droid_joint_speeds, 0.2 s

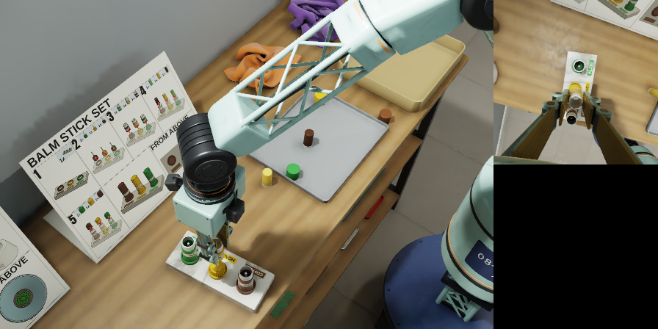R joints 39 33 97 -1 50 43, 628 -493 143, -2 0 -100, -99 -15 2, 31. Torso joints 60. Camera 1027 -110 1194, -47 -35 -81, -61 79 1

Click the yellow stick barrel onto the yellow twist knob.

[-0.02, 0.10, 0.07, 0.00, -0.16, 0.02, 1.00, 0.000]
